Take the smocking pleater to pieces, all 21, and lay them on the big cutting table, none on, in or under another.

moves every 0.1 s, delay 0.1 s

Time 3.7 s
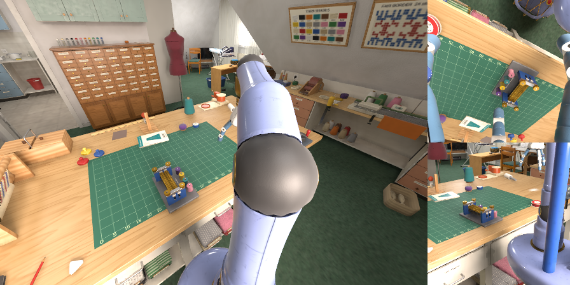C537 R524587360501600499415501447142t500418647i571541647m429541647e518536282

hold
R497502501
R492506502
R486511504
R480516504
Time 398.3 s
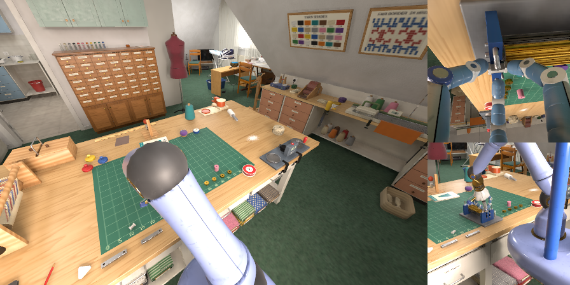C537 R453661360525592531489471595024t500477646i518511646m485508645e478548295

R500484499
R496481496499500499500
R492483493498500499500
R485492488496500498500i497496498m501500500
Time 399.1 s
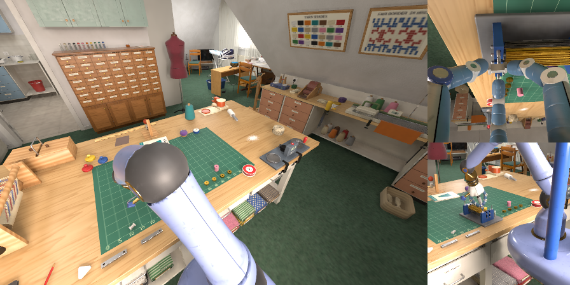C537 R444656352529592524488479597024t500477646i517510645m485508645e475550294

R483518486497500498500
R485522489497500499500
R487526492
R491529495499500500500
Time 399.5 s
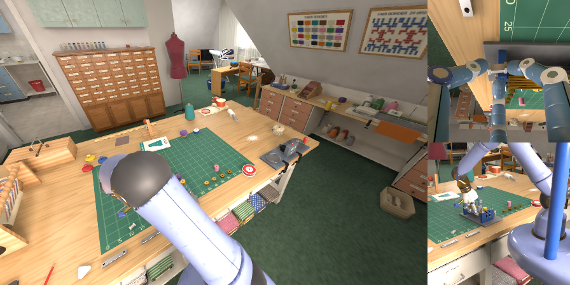C537 R437665346532593520487483598024t500477646i517510645m485509645e467556295

R493529496
R495528497t500505498i496496498m502499499
R496525497i495495498m503498499
R497520497i497495498m502499499
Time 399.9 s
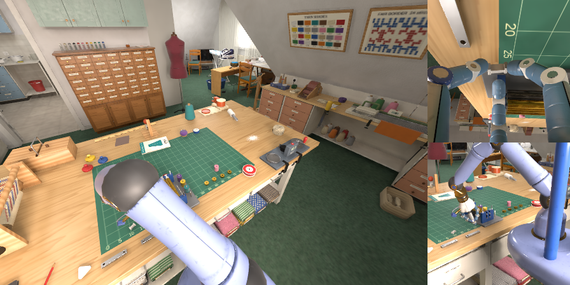C537 R434677344533592519487484598024t500477646i517511645m486508644e460563297

R498514498t500503499i498496499m499500500
R499508499i499496499m498501501
R499505499
hold
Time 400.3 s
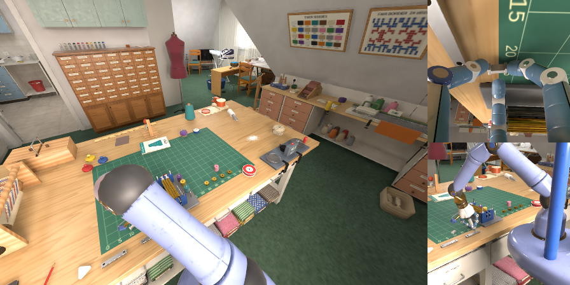C537 R433683344533593519487484598023t500477646i517511645m486508644e458565297

hold
hold
Rt500502499i499497499
Rt500501500i499499500
Rt500499500i501500500
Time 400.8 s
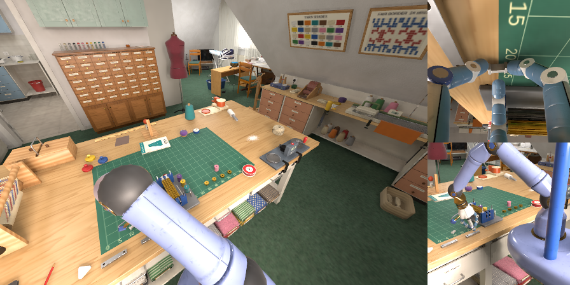C537 R433683344532593519487484598024t500476646i518511646m485508645e458565298

Rt500499500i501501500m499501500
Rt500498500i502501500m498501500
Rt500497500i502501500m497502500
Rt500495500i505503500m492504501
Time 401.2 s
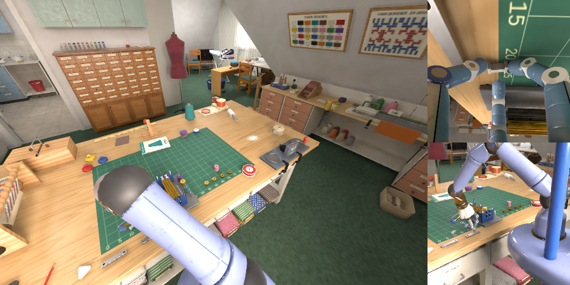C537 R433683344532593519487484598028t500474647i519512646m484509645e458565298

Rt500495500i506503500m492505501
Rt500495500m493504502
Rt500496500i504501501m495503501
Rt500496500
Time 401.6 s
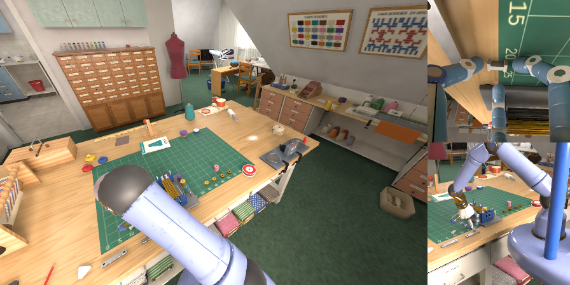C537 R433683344532593519487484598041t500470646i524515646m476514646e458565298

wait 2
Rt500500501i500499500m501499500
Rt500501500
R500499500
R500495501t500501500
R501488501t500502500i502501500m499501500
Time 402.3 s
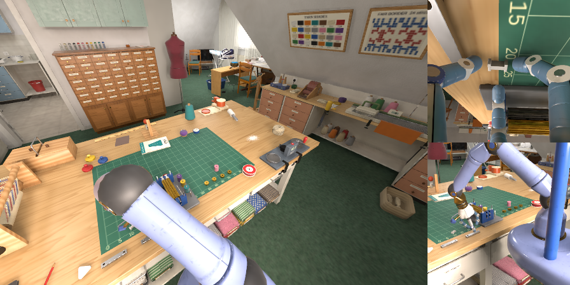C537 R433682344532593519487484598042t500469646i524514646m476514646e458565297

R501479502
R499473503
R495468509499498499500
R492466515498496497500
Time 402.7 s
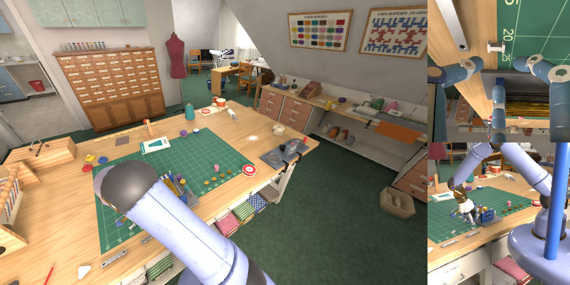C537 R432673345532593519487484598043t500470646i526515646m475515646e461561296

R491467521497495496500
R490470525497495496500
R492476531497494495500
R496482536497493495500
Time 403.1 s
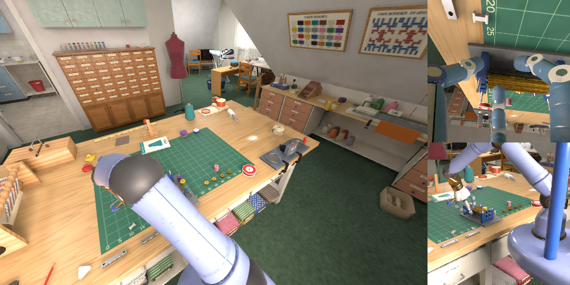C537 R428658356536592518478490597043t500470646i526515646m474515646e463561301

R499488539496492495500
R502493539496493495500
R503496540496493495500
R503496541496493495500
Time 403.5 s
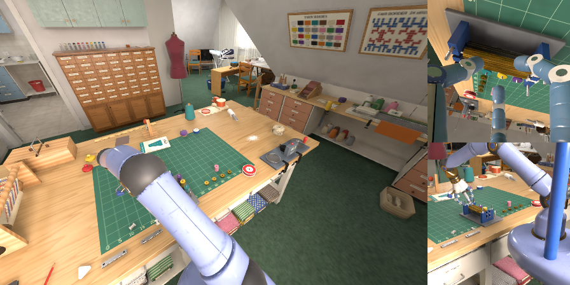C537 R428654373541590516467498594043t500470646i526515646m474515646e461570311

R504496541496493496500
R505497540496492496500
R503503536497493496500
R500511531498495497500
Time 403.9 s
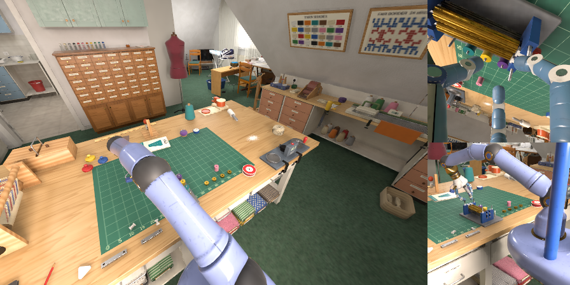C537 R430654389545588514458507590043t500470646i526515646m474515646e459584322

R498517520499497498500
R498519510
R498514504
R498508502
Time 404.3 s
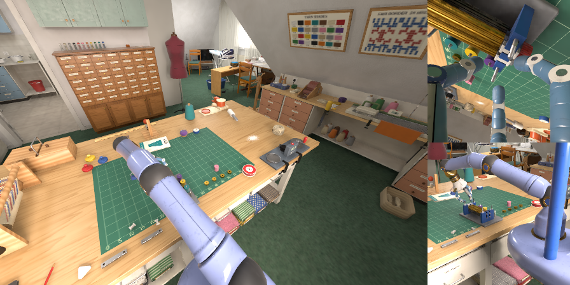C537 R429661395546588514456509589043t500470646i526515646m474515646e458595327

R499504501
hold
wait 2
R500502500
R500505500
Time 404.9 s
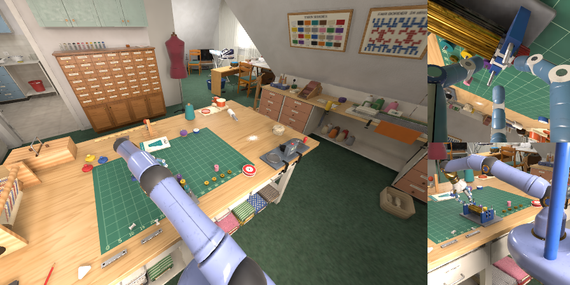C537 R429662395546588515455509589043t500470646i526515646m474515646e457596327

R501508500
R501509500
R501508500
R500505500
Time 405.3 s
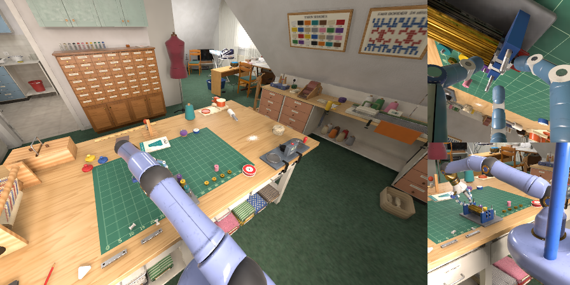C537 R429665395546588515455509589043t500470646i526515646m474515646e457596327

R500502500
R500501500
hold
hold
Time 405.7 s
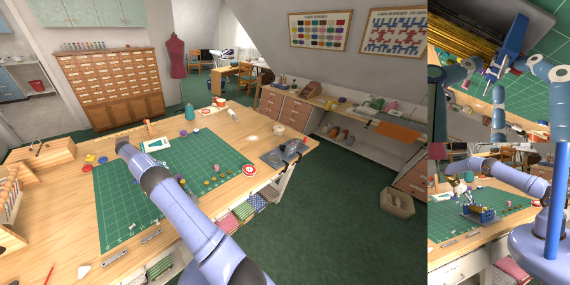C537 R429666395546588515455509589043t500470646i526515646m474515646e457597327

R501500500t500502500i498499500m502499500
R502500499t500504500i497498500m504498500
hold
Rt500501500i499500500m501499500
Rt500499500
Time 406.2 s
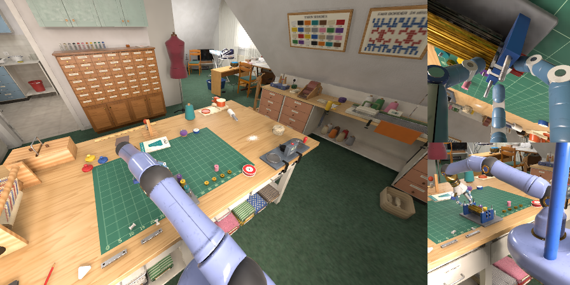C537 R430666395546588515455509589038t500474646i525515646m478513646e457596327

hold
Rt500499500
hold
R500500500500501500500
R501499499501504501500
R501498498502507503500t500501500i498498500m501500500
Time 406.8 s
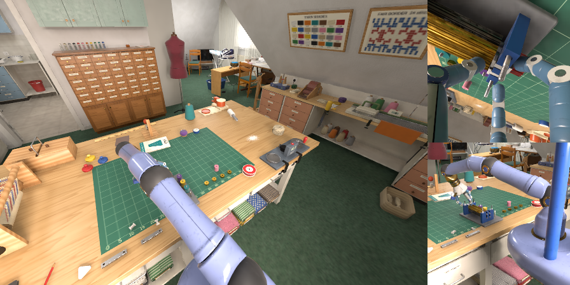C537 R430666395546588514458508590040t500472646i525515647m477513646e457596327

R501498498503509504500
R500498497504511504500
R500499497504512503500i498498499
R500499497503512504500
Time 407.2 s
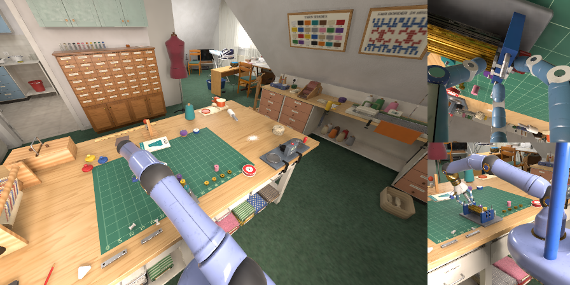C537 R430665394543590512472501596038t500474646i525515647m478513646e458593327

R501499497503513504500
R502499497503512503500
R501499498502507502500
R501499499501503501500
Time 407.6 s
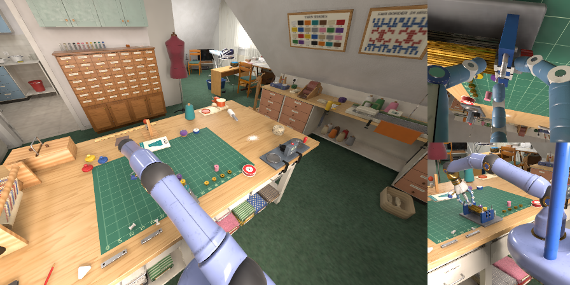C537 R430665393540591509487496599039t500474646i526516647m478513646e459592327

hold
R500499500
hold
hold
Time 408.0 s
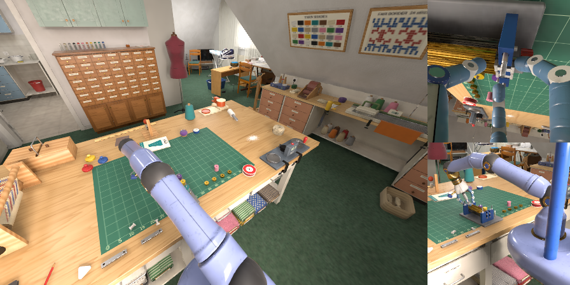C537 R430665393540591509488496599039t500474646i525516647m478513646e459592327

hold
R500500500500499500500t500501500i496497499m502499499
R499500500500498500500t500504499i492495498m505497498
R498500501501498501500m505497498
R498501501501498501500t500505498i492494497m505497498
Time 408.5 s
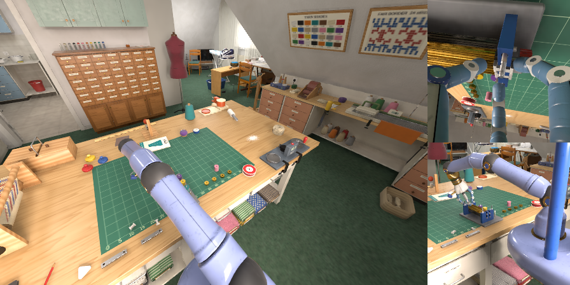C537 R430665393540591510486495599032t500476646i522514646m481511645e459592327

Rm504498499
R499500501500498500500t500503499i495495498m503498499
hold
Rt500501500i497497499m500500501
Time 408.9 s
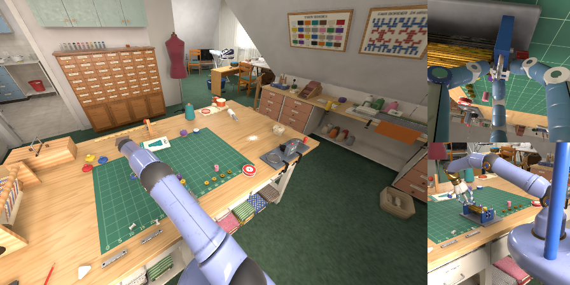C537 R429665394539591511484495599025t500479645i519513645m485509644e459592327

Rt500500501i499498500m498501501
hold
Rt500501500
Ri498497499m500500501
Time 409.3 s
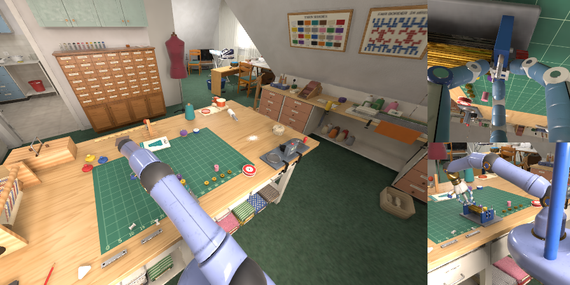C537 R429665394539591511484495599027t500478646i520513646m483510645e459591327

R500499500t500502499m501499500
R500498500
R500498500t500502500
R500497500i497497499
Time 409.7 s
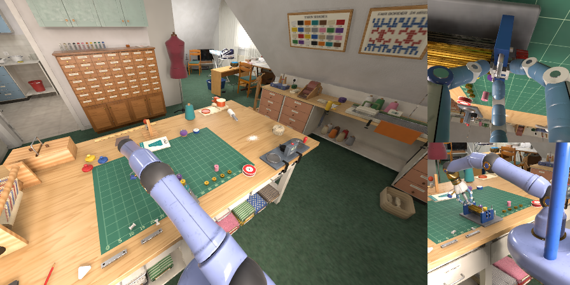C537 R429665394539591511484495599026t500479645i520513646m484509645e459591327

R500496500
R500496500
R500497500t500503499m501500500
hold
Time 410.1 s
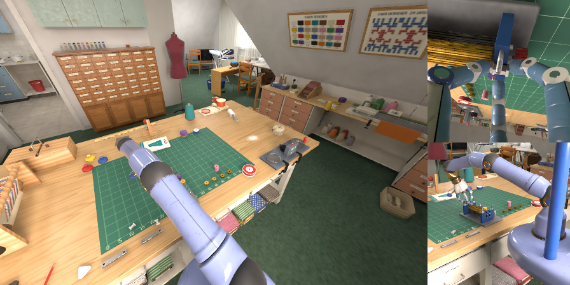C537 R429664394539591511484495599026t500479646i519512646m484509645e459591327

hold
hold
R500496500
R500492500
R501486499
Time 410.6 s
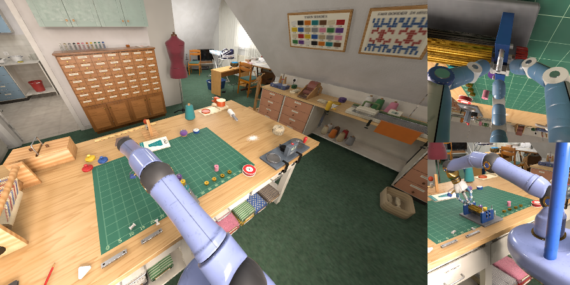C537 R429662394539591511484495599025t500479646i519513646m485509645e459591326

R501481498
R498479492
R495482484501500501500
R491490475502500501500
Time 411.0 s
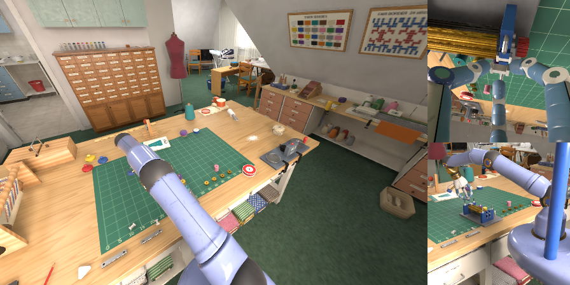C537 R428655392539591512484494599025t500479646i519513646m485509645e460584323

R489496467502500501500
R488500463502501501500
R489501462t500503499i497496499m501499500
R491504463501500501500
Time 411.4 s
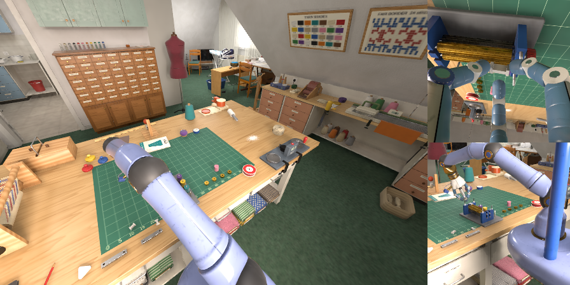C537 R424654378537592515484490598025t500479646i519513646m485509645e459574313

R492508463502500502500t500504498i496496498m502499499
R495512463502500502500t500503499i497496499m500499500
R498515464501500502500
R500518466501500502500t500503499i496496499m501500500
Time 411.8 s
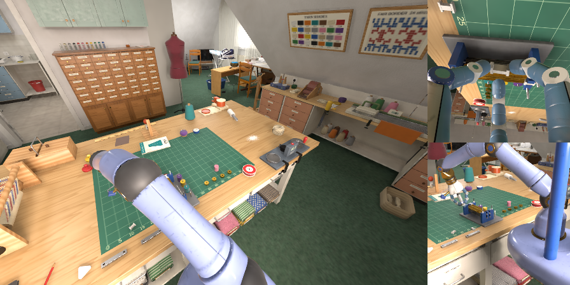C537 R421658362535592518484487598023t500480646i519513646m486508645e459567304

R502519467502500502500t500504498i495495497m502499499
R502520467t500505498i494495497m503499499
R502520467502500501500t500506497i493494496m503498498e500494488
R502521469502500502500t500505498i495494497m501499499e499496489
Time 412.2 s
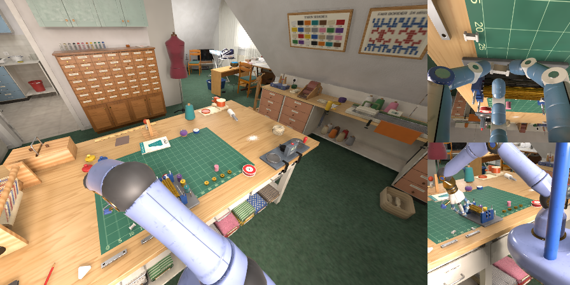C537 R421666348533592520484484597022t500480645i518513646m487507644e459564297

R502522472t500504499i496494498
R501524480501500501500t500503499i498495499m498501501
R501525488t500502499i499495499m497502501
R501522495t500502499i499496499m497502502
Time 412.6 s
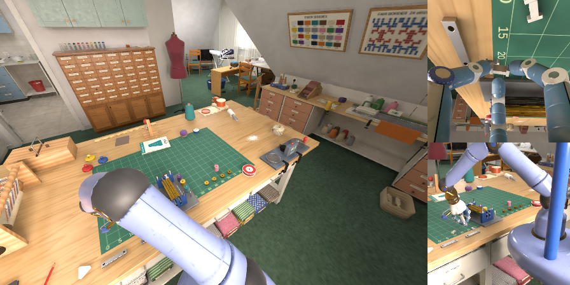C537 R422676338531592523485481597021t500480646i519513646m488507643e456565293

R501518498i498496499
R500512499
R500506500
hold
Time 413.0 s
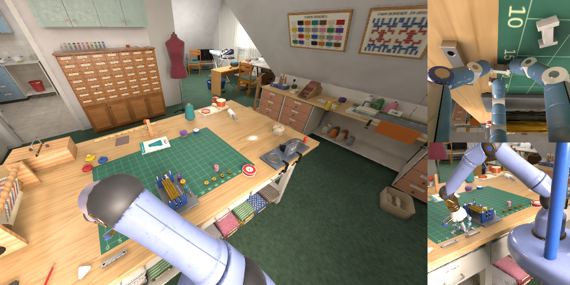C537 R422683336531592523485481597024t500480645i520512647m485508645e454568294

R501501500i497497498
Rt500504499i496496498m501499499
Ri495495498m502499499
Ri496496499
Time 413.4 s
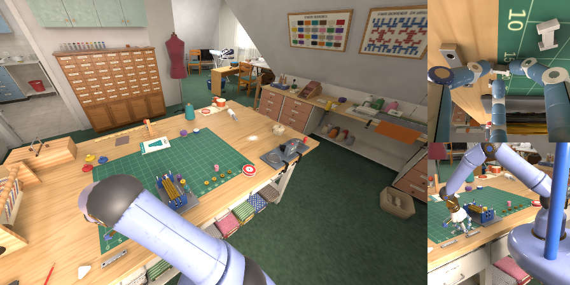C537 R422683336531592523485481597023t500480646i519513646m486508645e454568294

Rt500501499i499499499m500500501
Rt500499500i501500500m498501501
Rt500498500i502500500m497502501
Rt500497500i503501500m497502500
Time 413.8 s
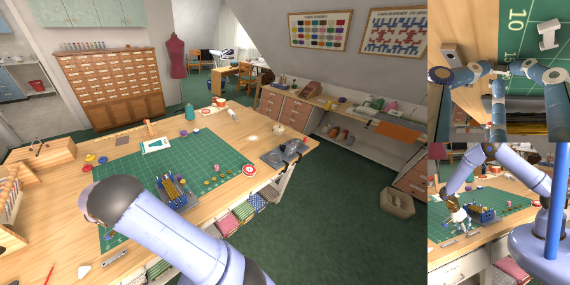C537 R422683336531592523485481597024t500479645i519513646m486508645e454568294

Rt500497500i503501500m497502500
Rt500494500i506502500m493504500
Rt500492501i507502501m493504501
Rt500491502i508502501m493504501
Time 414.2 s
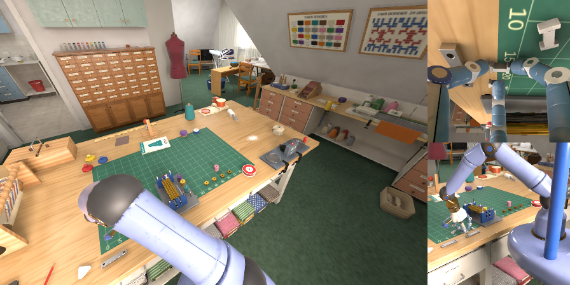C537 R422683337531592523485481597032t500476645i521514645m481511645e454568294

Rt500492502i508501501
Rt500492502
Ri507501502
Rt500496502i503500502
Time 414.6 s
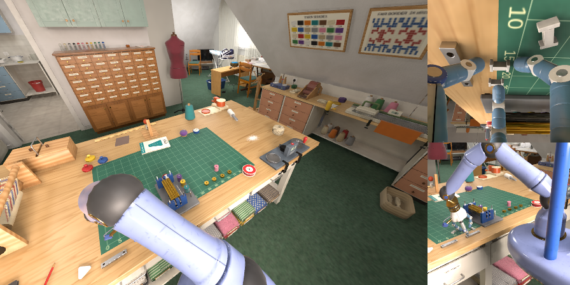C537 R422683337531592523485481597042t500471646i526515646m475514646e454568294

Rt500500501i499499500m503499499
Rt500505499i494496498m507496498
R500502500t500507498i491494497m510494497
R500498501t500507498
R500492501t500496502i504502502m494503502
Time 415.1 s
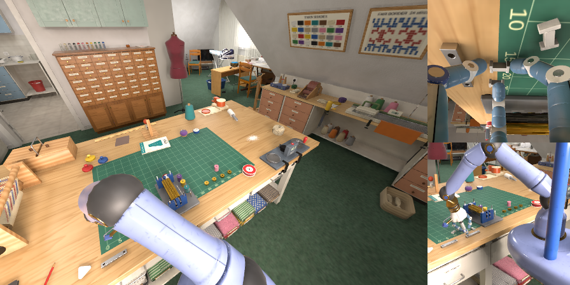C537 R422683336531592522485482597026t500477645i519511644m484509644e454568294

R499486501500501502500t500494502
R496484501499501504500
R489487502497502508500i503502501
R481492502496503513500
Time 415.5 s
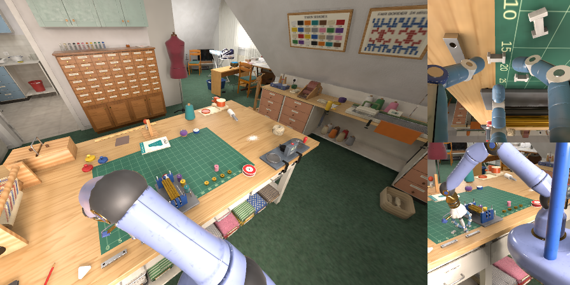C537 R420677337526595520488482598041t500471647i525514646m476514646e458564294

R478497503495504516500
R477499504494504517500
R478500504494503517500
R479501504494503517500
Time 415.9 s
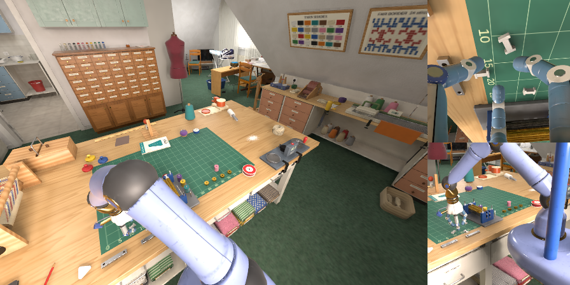C537 R409676338504599512496488599041t500471647i525514647m475514647e462562299

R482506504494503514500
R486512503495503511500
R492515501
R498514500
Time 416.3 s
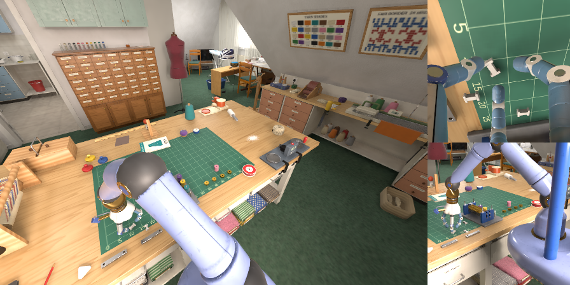C537 R403681339489599506502494600041t500471647i525514647m475514647e463564305

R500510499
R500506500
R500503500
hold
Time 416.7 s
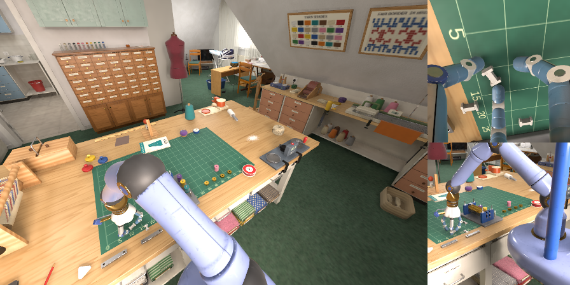C537 R403684339488599506502494600041t500471646i525514647m475514646e462565306

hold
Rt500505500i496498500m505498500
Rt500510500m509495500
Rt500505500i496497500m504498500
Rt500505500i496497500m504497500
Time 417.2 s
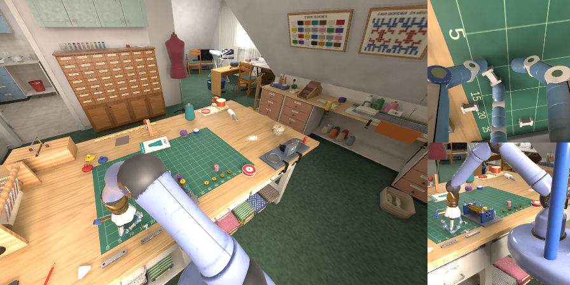C537 R403684339489599506502495600031t500478647i522513647m480512647e462565306

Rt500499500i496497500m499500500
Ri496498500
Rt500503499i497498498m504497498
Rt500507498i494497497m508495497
